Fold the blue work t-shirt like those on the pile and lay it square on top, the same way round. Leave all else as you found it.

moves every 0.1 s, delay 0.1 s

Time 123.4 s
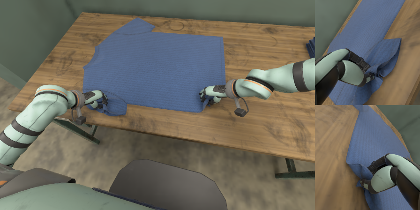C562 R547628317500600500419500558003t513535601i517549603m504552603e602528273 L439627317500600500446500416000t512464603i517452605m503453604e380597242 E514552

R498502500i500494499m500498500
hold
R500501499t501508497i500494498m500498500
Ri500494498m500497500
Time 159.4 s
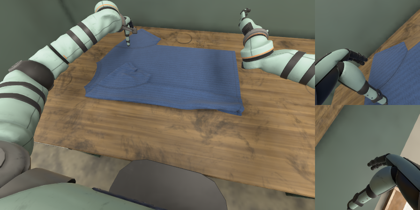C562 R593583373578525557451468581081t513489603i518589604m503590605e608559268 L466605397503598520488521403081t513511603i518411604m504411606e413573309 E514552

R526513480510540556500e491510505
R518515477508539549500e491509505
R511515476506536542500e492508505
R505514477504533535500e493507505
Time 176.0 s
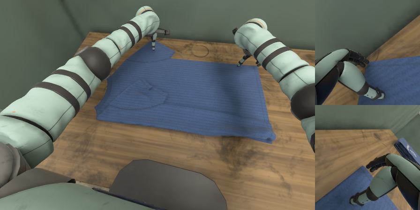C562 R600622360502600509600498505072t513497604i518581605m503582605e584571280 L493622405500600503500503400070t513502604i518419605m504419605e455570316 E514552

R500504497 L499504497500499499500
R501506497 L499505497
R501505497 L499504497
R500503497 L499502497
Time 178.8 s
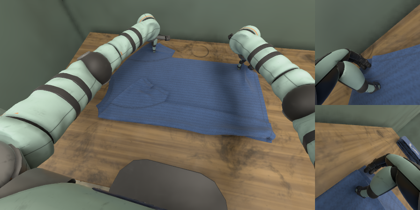C562 R598628361502600509600498505037t513519604i518565605m504572605e581573282 L493627403501600503500503400041t513484605i518434606m504428605e454573316 E514552

R497502498t500503500m500494500 L499501496t500493499i500506499
R497501498t500499501i500501500 L500501495t499498500i500503500
R496501498t500495501m500497501 L499501495m500503500
R496501498t499492501i500503500 L499501496t499503501i500499501
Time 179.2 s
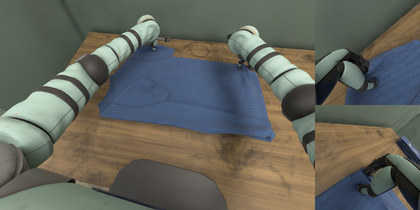C562 R597628361502600509600498505028t513522604i518562605m504565604e581573281 L493628401501600503501503400025t514476603i518440605m504437604e451575315 E514552

R496502498t499495501i500499500m500499501 L499501495t499506502m500501501
R496502498t499500500i500499500m500501500 L500501495t499502501i500501500m500500501
R496502497t500507499i500495500m500499500 L500502495t500496500i500506499m500502500
R496502498t501512498i500493499m500497500 L499503495t500490498i500509498m500504499
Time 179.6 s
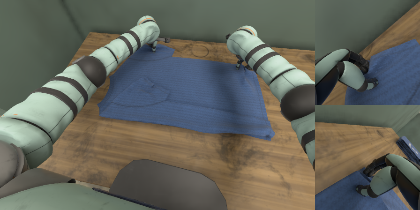C562 R596628361502600509600498505030t513520604i518561605m504565605e581573282 L493628400501600504500504400025t513477604i518440605m504438605e449576315 E514552

R496502498t501512497i500492498m500495499 L499502495t501489497i500509498m500505499
R496501498t500510498i500493499m500495500 L499502496t501490497i500507498m500505499
R497501498t500508498i500494499m500496500 L500501496i500505499
R497501498t500505499 L500501495t500496499m500503500
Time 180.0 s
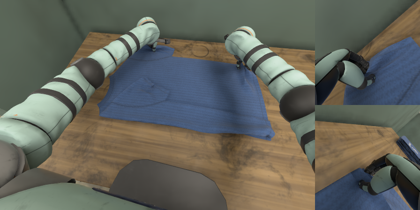C562 R595628360502600509600497505013t514531602i518554604m504560603e580574281 L493628398501600504500504400007t514466601i518449603m504443604e447577314 E514552

R496501498t500505499i500495499m500497501 L499501495i500503500
R496501498t500505499 L499501495500500500500t500497499i500503499m500502500
R497502498i500495499m500497501 L500501496t500496499i500504499m500502500
R497502498t500506498m500497500 L500501496
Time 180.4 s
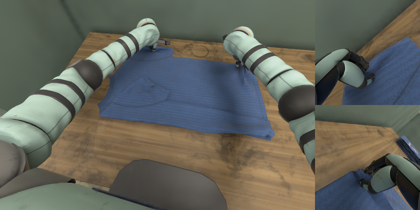C562 R593628360502600509600497505008t514534602i518552604m504557603e580574281 L493628397501600504500504400004t514465601i518451603m504446603e446578314 E514552

R496502498i499494499 L500501495t500496499
R496502498t500506498 L500502495t500496499i499505499m500501500
R496502498 L500502496
Rt500507498i500494498m500498500 L499502497t500495499m500501500
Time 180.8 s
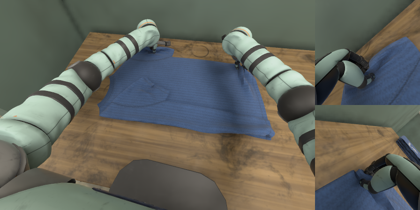C562 R592628360502600509600497505006t514534602i517551604m504555603e580574282 L493628396501600504500504400003t514465601i518451604m504447603e444579314 E514552

hold
Li500506498m500502500
Ri500494498m500498500
Lt500494498
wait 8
R499500498501497500500 L499499498500500500500
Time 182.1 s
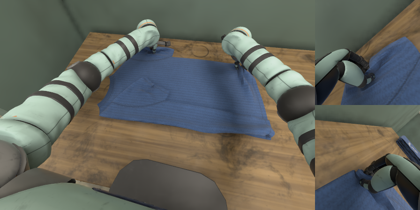C562 R592628360502600509600497505005t514534602i518551604m504554603e579574282 L493628396501600504500504400002t514464602i518451604m504448603e444580314 E514552

R499499498501495500500 L499496497501501500500
R500498498501494500500 L499493496m500502500
R500496496501493500500t500507497i500493498 L500490495501501500500i500507498
R500495495502493500500m500498500 L499489495502501500500
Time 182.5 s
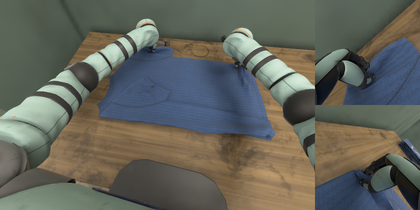C562 R592627360502599510599497512005t514534602i518551604m504554604e583576279 L493626394501600505499505400002t514464602i518450604m504449604e442580313 E514552

R500495496502493500500 L499488494502502500500t500494498
R500494496502492500500 L499488493502502499500t500493498i499507498
R500493495502491500500t500508498 L498488493502502499500
R499494495502490499500 L499487493502502500500i499508498m500502500
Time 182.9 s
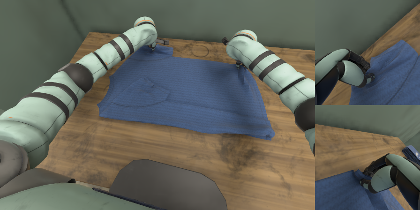C562 R591626359501599513597496524005t514535602i518550604m504553604e589577275 L492622392502600508497508400002t513464602i518451604m504449604e437580312 E514552

R499493495502490499500m500498500 L499486492502502500500t501492497
R500493495502490499500t500509497i499492498 L498486492502502499500
R500493495502489499500 L498486491503502500500i500509497m500503499
R499493495502488498500m500497499 L498486489503502500500t501491497
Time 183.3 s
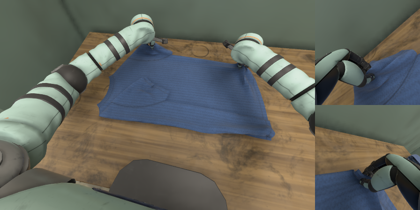C562 R591623357501599517591492541004t514535603i518551605m504552604e598578270 L491616389502599513493513401001t513464603i518451605m504450604e431581312 E514552

R499494494502488498500t500509496i500491497 L498486488503502500500
R499493493502488498500t500510496m500497499 L497486488503502499500
R500493493503487498500e515494490 L498486487502502499500t501490496i499509497
R500493493503487498500 L497486486503502500500m500503499
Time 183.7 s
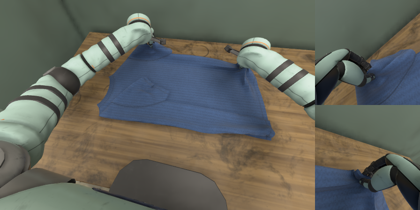C562 R591621355501598520583488555003t515535603i518550605m504551604e603577266 L491611385504599517491517402001t513464603i518451605m504451604e427581311 E514552

R499493492502487497500i499491497 L497487485503503500500
R499494492502486497500 L497488485503503500500
R499494492503486497500 L497488484503503500500i499510496
R499495492503486496500 L497490483503502500500e487499497
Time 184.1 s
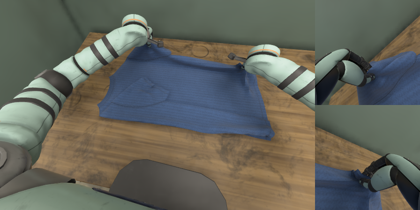C562 R591618352501597525567481572003t515535603i518550605m504551604e611575259 L489605378505597522486523404001t513464603i518451605m504451604e420582309 E514552

R499495491503486496500 L497491482503502500500
R498495491503485496500 L496491482503503500500
R498496491503485496500 L496492481504503500500
R499497491503486495500 L496495481504503500500
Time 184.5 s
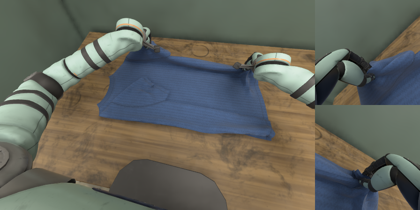C562 R590617349502596529550475583003t515535603i518550605m504551604e616573254 L488601371506596527483527405000t513464603i517451605m504451604e415581307 E514552

R499497491503486495500 L496497481503503500500
R499498490502485494500e509491489 L497497481503503500500
R499498491502485494500e509490490 L497499481503502501500
R498498491503486495500e508493490 L496500481504502501500
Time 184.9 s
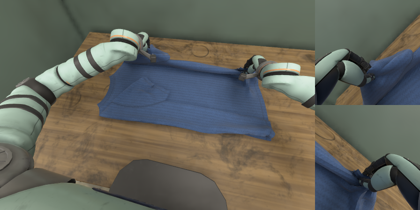C562 R589616345504594533525467591003t516535603i518550605m504551604e621569247 L486601363507594532479533408000t513464603i517451605m504451604e409584303 E514552

R498500491503486494500e507495490 L496502481504503500500
R499500491503486494500e506494491 L496503482503503500500
R499501491503487494500 L496504482503502501500
R498501492503487494500 L497506482504502501500
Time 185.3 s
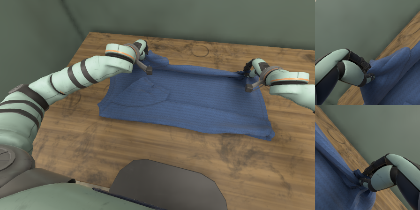C562 R589617342505592538503462592003t516535603i518550605m504551604e624567242 L484602355508592538475538411000t513464603i517451605m504451604e404586298 E514552

R499502492502487493500 L497507483504503500500
R499502492502487493500 L497508485503503500500
R498501493503488493500 L497508485503502501500
R498502493503488493500 L497509486503502501500
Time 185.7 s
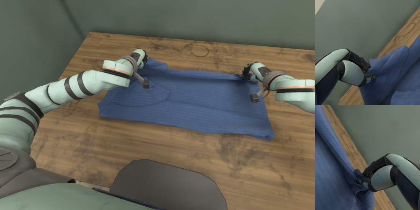C562 R588618339507590542483460590003t516535603i518550605m504551604e626565240 L483606349509590542472543414000t513464603i517451605m504451604e401588295 E514552

R499503493502488494500 L497509487503502501500e493502491
R499503494502489494500 L498510488503502501500e493502492
R499503494502490493500 L498510488503502500500
R499504495502490493500 L498511490503502500500
